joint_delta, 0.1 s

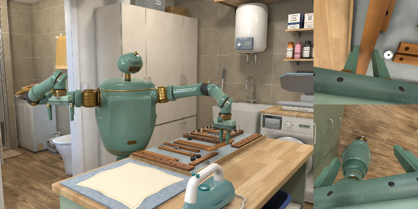R joints 99 102 -59 133 -126 146 -173, 268 -421 212, 0 0 -100, -50 -87 0, 110. L joints 116 47 -119 71 134 -93 -20, 583 391 81, 1 1 -100, -91 -41 -1, 27. Torso joints 290. Base. Camera 1829 -498 497, -92 37 -14, 37 93 0

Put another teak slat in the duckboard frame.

R500500500501500500500500 L540613512602484450418473 B500500500
